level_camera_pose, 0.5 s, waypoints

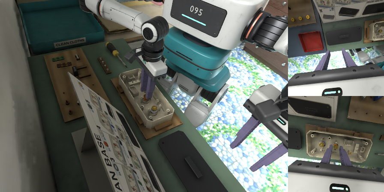R 56 527 498, 0 100 0, -47 0 88, 30. L 273 394 194, 0 100 0, -47 0 88, 50. Base. Camera 583, 7 74 67, 100 -9 0
R514632375500600500453500588030 L568599298500600500453500588050 B500500500

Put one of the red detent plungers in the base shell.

R498626373500600500453500588022 L568598298 B499500500
